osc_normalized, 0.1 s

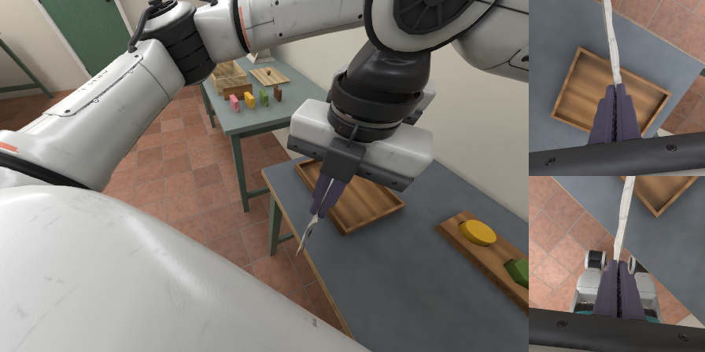R 318 29 187, 0 0 -100, -5 -100 0, 2. L 457 20 188, 0 0 -100, 5 100 0, 2. Base. Camera 138 37 453, 56 31 -76, 48 -88 0

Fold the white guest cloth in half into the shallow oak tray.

[0.000, 0.000, 0.000, 0.000, 0.000, 0.000, 1.00, 0.000, 0.000, 0.000, 0.000, 0.000, 0.000, 1.00, 0.000, 0.000, 0.000]
